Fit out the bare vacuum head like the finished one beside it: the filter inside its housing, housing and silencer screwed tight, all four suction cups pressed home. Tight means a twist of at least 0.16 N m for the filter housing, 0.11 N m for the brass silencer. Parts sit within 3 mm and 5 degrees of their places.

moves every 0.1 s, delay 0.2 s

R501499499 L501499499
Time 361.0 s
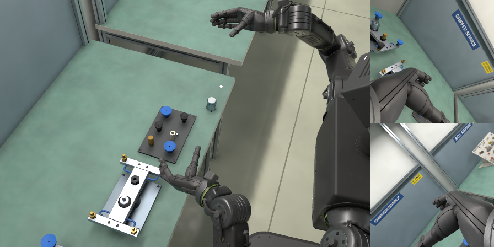C553 R528666463413511452453512588081t513490603i518589604m503590605r489590602l476588586e627711486 L500701379489506599590459513081t513510603i518411604m503411605r489410602l476412586e537734279

hold
Ri501500500r500491501l500498501
Rm501500500r500464495l502480506
Ri502500500m502500500r502447472l505455497
Rr502459456l506450473
Rr502482464l503470461
Rl502491470
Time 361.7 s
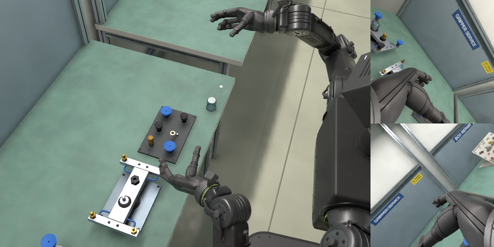C553 R528666463413511452453513588081t513490603i519589604m505590605r490541585l480551588e627711486 L500701379489506599590459513081t513510603i518411604m503411605r489410602l476412586e537733279

Rr500500496l500500487
Ri500499500r500501496
R496507497502499499500t500506501i500491501m500494500 L497500493500498500500
R489520495504498496500t500511501i500486501m500488500 L491500485500495500500
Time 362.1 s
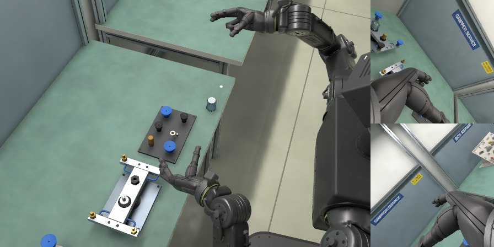C553 R528666463413511452453513588081t513489603i520589604m505590605r491533558l482532551e627711486 L500701379489506599590459513081t513510603i518411604m503411605r489410602l476412586e537734279

R480534492507496493500t500512501i500487500m500488500 L483500473500492500500
R473545490509495491500t500512500i500495500m500488500 L476499462500488500500
R469552489510495490500t500505500i500495500m500495500 L473499453500486500500e516490468
R468556488511494489500t500505500i500497500m500495500 L472499448500484500500e519487466
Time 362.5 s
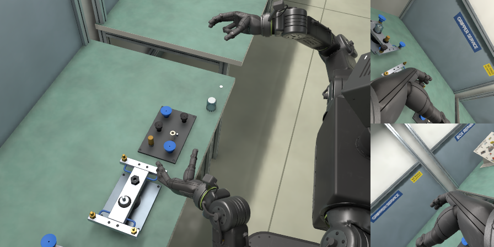C553 R524673462415517450452510587062t513501605i520574605m505577605r492534555l482532551e627710487 L497701374484506598590459518081t513510603i518411604m503411605r489410602l476412586e539732274

R468557488511494489500t500506500i500496500l500501499 L475500448500484500500e520486466
R467557488511494488500t501516499i500493500m500493499r500500498l501501498e484446515 L478500450500484500500e521487469
R467557488512495488500t500503500i500498500m500498500r500499500l501500500e474415516 L482499455500486501500e519488474
R468557490512495488500t500496500i500502500m500501500r500500501e460390510 L486499462500489501500
